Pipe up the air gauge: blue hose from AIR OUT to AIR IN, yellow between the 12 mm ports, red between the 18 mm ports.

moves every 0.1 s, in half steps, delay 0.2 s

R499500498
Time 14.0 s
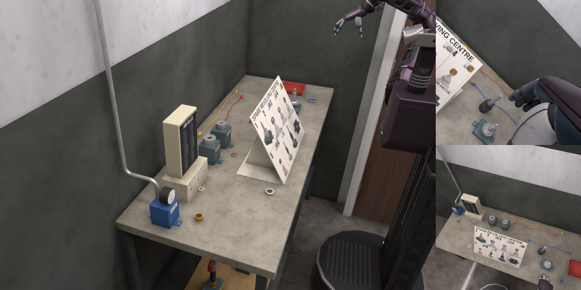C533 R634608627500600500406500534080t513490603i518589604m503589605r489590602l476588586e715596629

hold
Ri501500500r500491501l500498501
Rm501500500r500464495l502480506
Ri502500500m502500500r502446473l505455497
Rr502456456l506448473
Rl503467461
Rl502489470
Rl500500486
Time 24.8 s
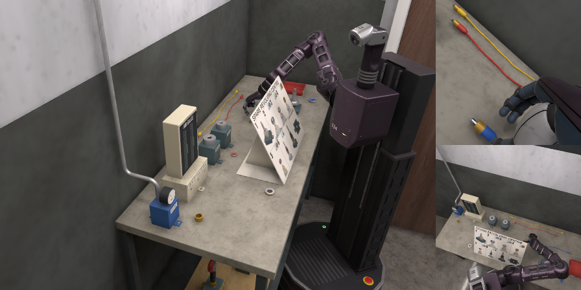C533 R541708644501600491405504530026t512520604i520558605m505559605r491534555l482533550e615628666

R499522496
hold
R501504498
hold
hold
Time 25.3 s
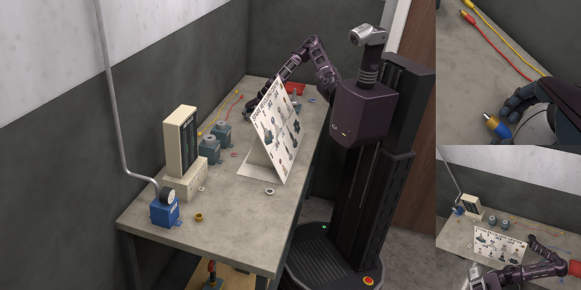C533 R541716643501600491404504529026t512520604i520558605m505559605r491534555l482533550e612633668

R502502499t500505500i500496500m500496500
R503504497
R503504497t500505500i500496500m500496500
Rt500504500i500496500m500496501
Rt500504500i500496500
Rt500504500i500495500m500496501
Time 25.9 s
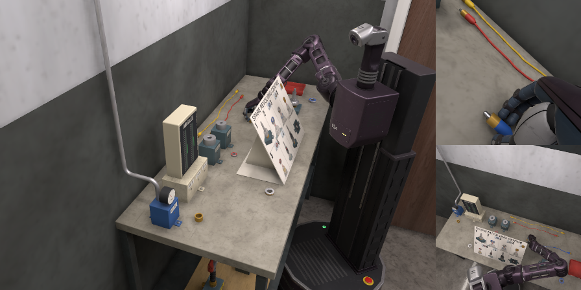C533 R541716643501600491404504529017t512525604i520554605m505555604r491534555l482533550e612633668

Rt500505500i500495500m500496500
Rt500499500i499500500m500496501
Rt501504499i499498499m500499500
Rt501511496i499495498m500498499r500500499l500500499
Rt502519493i499492497m500495497r500500497l500500498
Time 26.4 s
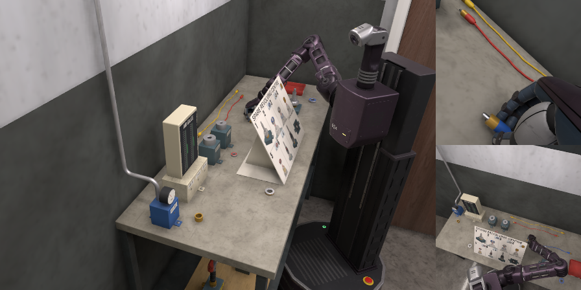C533 R541716643501600491404504529011t512527605i521551606m505550605r491534555l482533550e612633668

Rt502520493i499491497m499493497l501500498
Rt502518493l501500498
Rt502517494i498491497r500500498l501501498
R501498498t502520492i498489496m500491496r500500498
R498476499t503523490i497488495m500490495r500500498l500500498
R494448498500502500500t503524489r500500498l500500498
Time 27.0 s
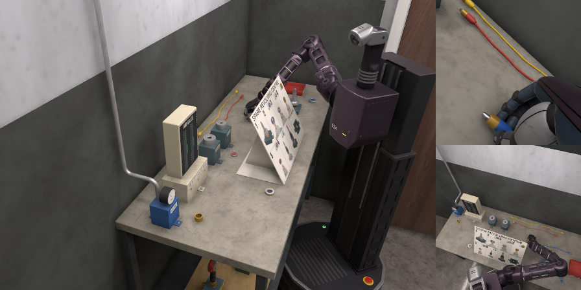C533 R541716643501600491404504529009t512529604i520550605m505550604r492534552l482534547e612633668

R495420495501504498500r500500498
R494402492499506498500r500500498l500500498e526448482
R491392489499510498500
R488392484499512496500
R487396478498516493500t503523490i499487495m499489495r500501499l500501499
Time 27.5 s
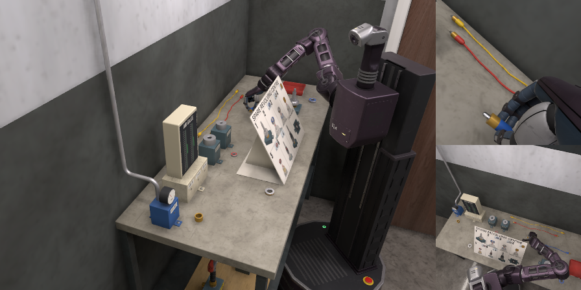C533 R540701642502600491405505532008t512530604i519550605m505550604r492534549l482534545e616624665

R485402471496522491500
R483410462494528490500
R481422455492532490500
R477440454492532490500r500501499e451468476
R475454454493532488500e448452463
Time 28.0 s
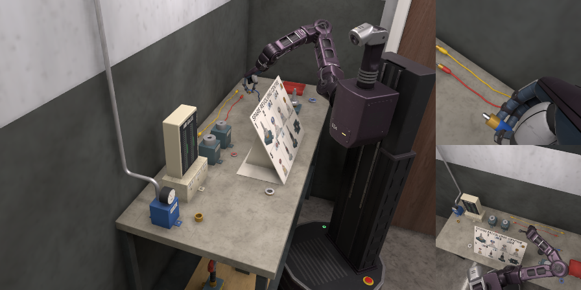C533 R537673635507599487414513550008t512530604i521550605m505551604r492535548l482535543e615614660

R477468456492532490500e453444452
R478478459492530492500e458452455
R483486464491526494500
R485492471493522494500
R489496478495516496500
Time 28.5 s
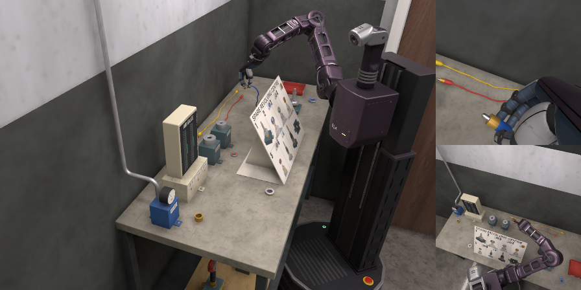C533 R532663625511597479432523569008t512530604i521550605m505551605r492536547l482535543e603602650

R492498483497512497500
R497498489t504520492i497490496m500490495
Rt503516494i497492497m500492496
hold
hold
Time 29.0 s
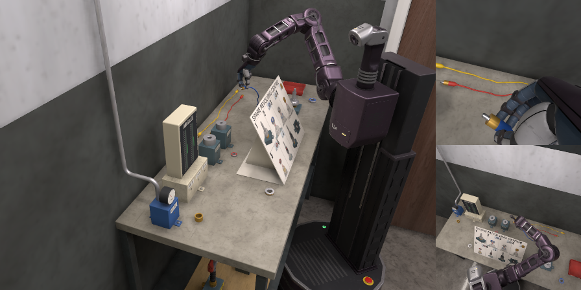C533 R529662620511596473443528577008t512529604i521550605m505551605r492536547l482535543e597598645

hold
hold
Rt503518493i499491497m499491496
hold
Rt503519493i498490497
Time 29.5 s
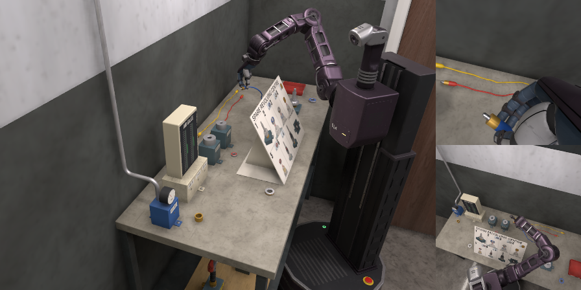C533 R529662620511596473443528577008t512529604i520550605m505551604r492536547l482535543e597599645

hold
hold
hold
hold
Rt503520492i499489496m500490496 B502503500
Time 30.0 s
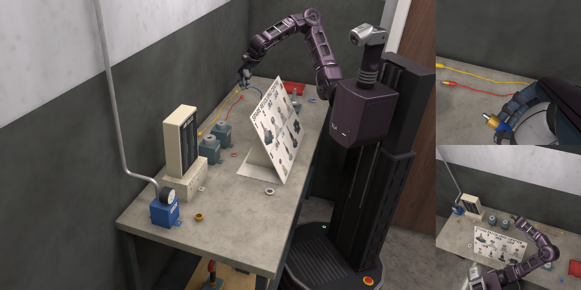C533 R529662620511596473443528577008t512529604i519550605m504551604r492536547l482535543e597599645

B505508500
R499500496500500500500t503521491 B508514501
Rm500490495 B512520501
B516527501
Rt503518493i497490496m500491496 B519533501
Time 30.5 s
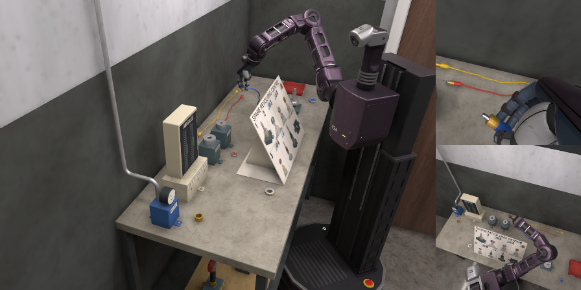C533 R528662615511596473443529577008t512529604i521550605m505551605r492536547l482535543e596599642

Rt503516494i498491497m500492496 B522538502
R501498496 B525543502
B527547502
B530552502
B532555502
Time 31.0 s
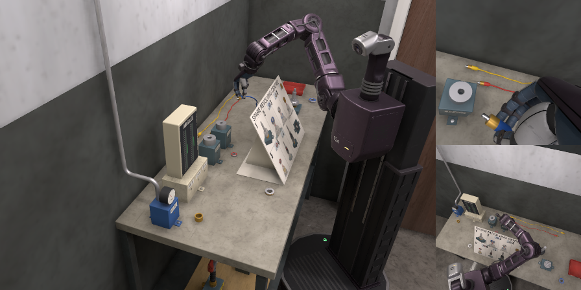C533 R524662595511596473442529576008t512529604i521550605m505551605r492536547l482535543e591599621

Rt503518493i497491496m499491496 B534557502
B535560503
B537563503
Rt503519492i498490496m500490495 B537564503
Rt503520492i499489496 B537563503
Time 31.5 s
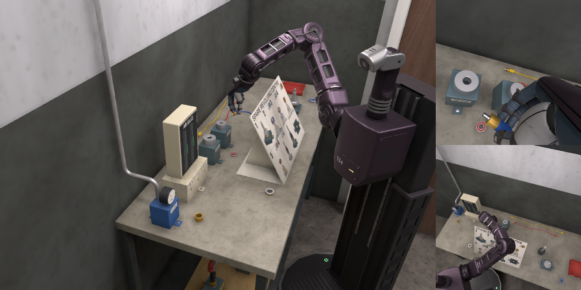C533 R516662557512596473441529576008t512529604i519550605m505551605r492536547l482535543e584599587

B537564503
B537563502
Rt503521491m498490495 B536561502
Rm498489495 B535560502
Rt503522491i497489496 B533557503
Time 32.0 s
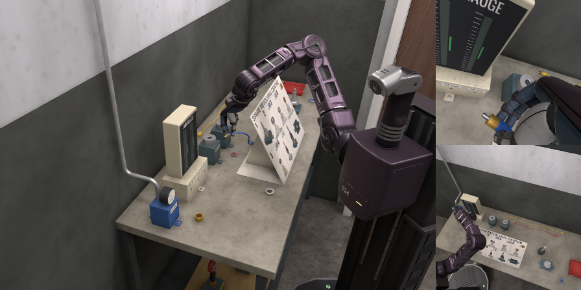C533 R508662521512596473441529575008t512529604i521550605m506551604r492536547l482535543e576599549

B531554503
R502500501 B530551502
B527546501
B525542502
B521536502
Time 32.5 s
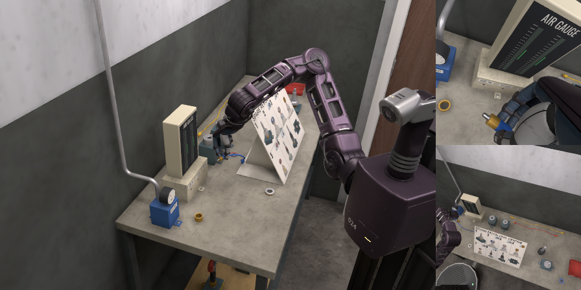C533 R501662483512596473440529575008t512529604i520550605m505550604r492536547l482535543e569599514

B518531501
Rt504523490i498488495 B515525501
B511519501
B507513501
B504506500
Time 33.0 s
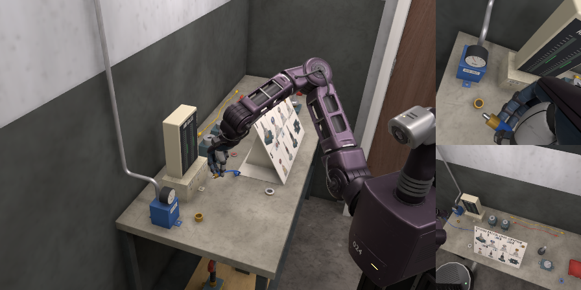C533 R497662463512596473440529574008t512529604i519550605m505550604r492536547l482535543e564599493

hold
hold
hold
hold
hold
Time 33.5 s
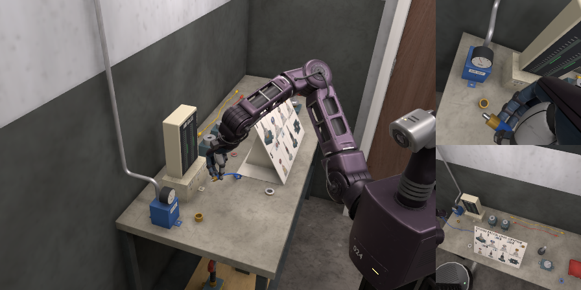C533 R497663461512596473440529574008t512529604i519550605m505550604r492536547l482535543e563599489

hold
hold
hold
hold
hold
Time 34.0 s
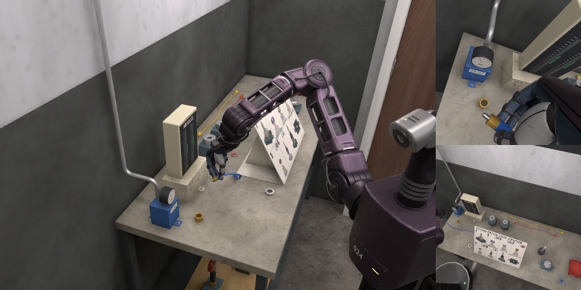C533 R497662461512596473440529574008t512529604i519550605m505550604r492536547l482535543e563599489

R504522509495508496500
R506548522489516493500
R504572530486524490500
R500582531486530490500t503523490
R496586528486534492500
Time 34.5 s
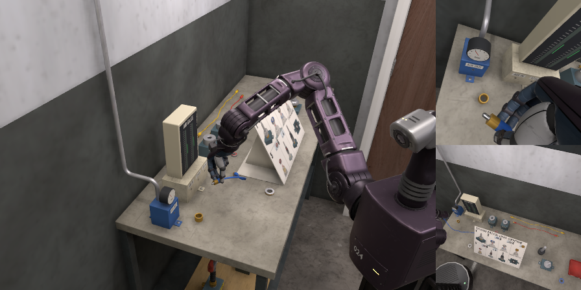C533 R497669464513594467447535577008t512529604i519550605m505550604r492536547l482535543e563601491

R494582521489534495500
R491574516492536498500
R487566511496538499500e464520496
R482558503500538500500
R476548496502538501500
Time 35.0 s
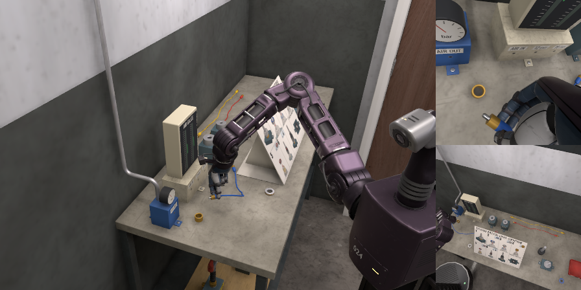C533 R496690470506589454474546585008t512529604i519550605m505550604r492536547l482535543e556611496

R472538490506538500500
R466532487508538500500
R461526483510536501500
R457520482511536499500
R455514483511536499500
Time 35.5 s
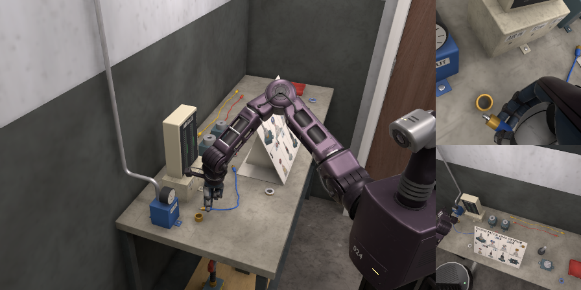C533 R489701469493590458502543590008t512529604i519550605m505550604r492536547l482535543e543614490

R452512485511534499500
R455510490509528498500
R462508496507524498500
R471504500504518499500
R479502502502514501500
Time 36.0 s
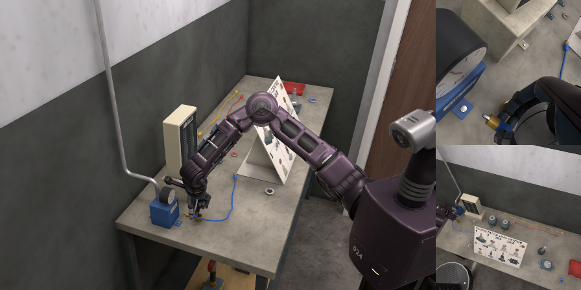C533 R476706466483594470531534589008t512529604i519550605m505550604r492536547l482535543e528617477

R487500501
hold
hold
hold
hold
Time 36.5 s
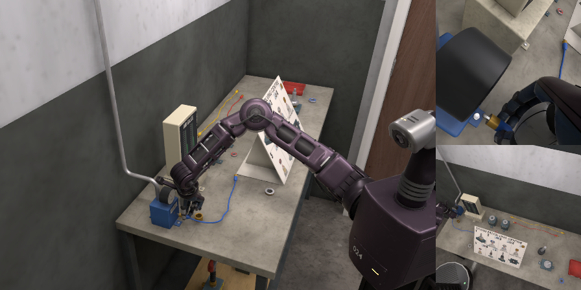C533 R471707466481595474540532586008t512529604i519550605m505550604r492536547l482535543e524619473

Rt503523490m500488494
R504498501
R503498503
hold
hold
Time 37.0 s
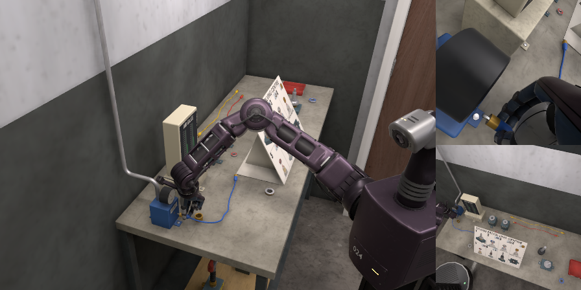C533 R471706466481595474540532586008t511529604i519549605m505550604r492536547l482535543e524619473

hold
R501498498502502501500
R497498497501506502500
R494496498501508504500
R492496498501508504500
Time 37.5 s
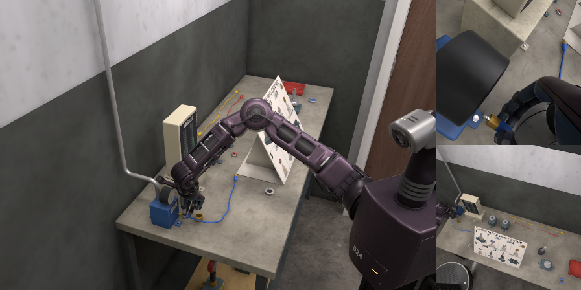C533 R471706467480595474540532586008t511529604i519549605m505550604r492536547l482535543e524619473

R492496500501506502500
R491498502
R493498502
R495498503
R495498503
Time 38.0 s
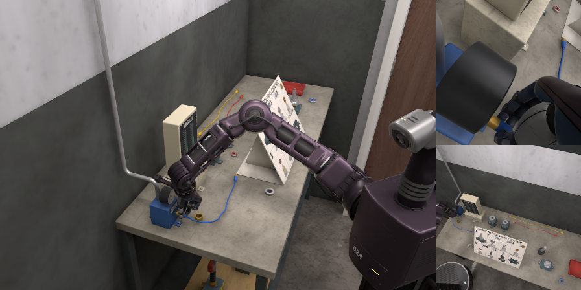C533 R468706467477594476544532584008t511529604i519549605m505550604r492536547l482535543e523620471

R493498504
R489498503
R501500496
R505500495t509521491i499490496
hold
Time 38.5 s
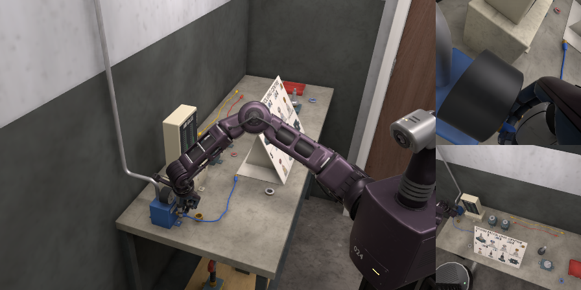C533 R467706468477594476544532584006t507530603i519548605m505550604r492536547l482535543e522621471

hold
hold
hold
hold
Rt508522491i498491497m499488494
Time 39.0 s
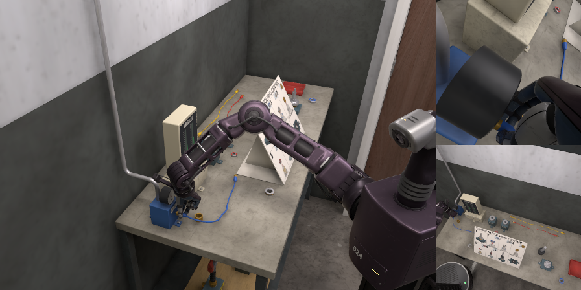C533 R468706467477594476544532584006t510530604i520548604m506550604r492536547l482535543e522620471

hold
R502500499
R502502499
R500502500i498488495
R498500501
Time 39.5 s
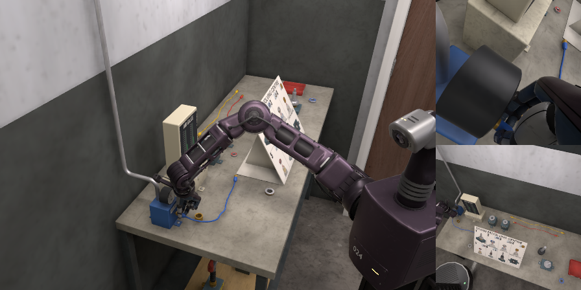C533 R468706467477594476544532584008t512529604i520550605m506549604r492536547l482535543e522620471

R495498503
R493498504
R492498506
R502500499
R503500497t508524489i498490496
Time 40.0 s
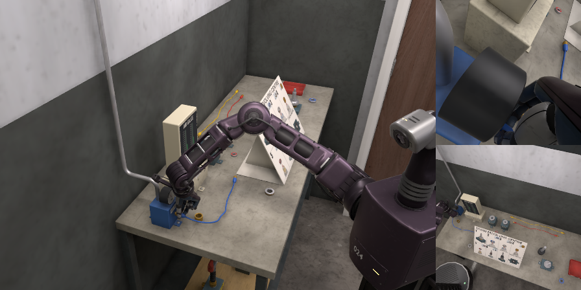C533 R467707468477594476544532584008t511529604i520549605m506549604r492536547l482535543e522621471

hold
hold
hold
hold
R502498501t507527488i498488495m498487493
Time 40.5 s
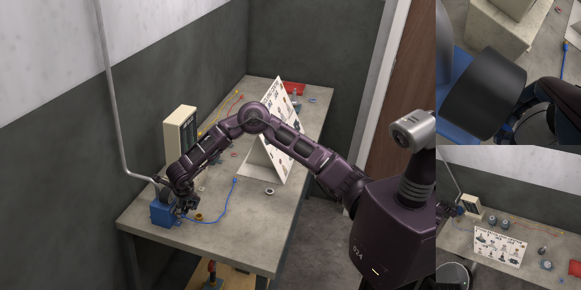C533 R467707468477594476544532584008t512529604i519549605m506549604r492536547l482535543e522621471

Rt507532484i498485494m498485491
R501498502t508533483m498484491
R499498502500504500500m499485492
R496498501500506500500i497486494
R492498500498508499500i496487494m497484491
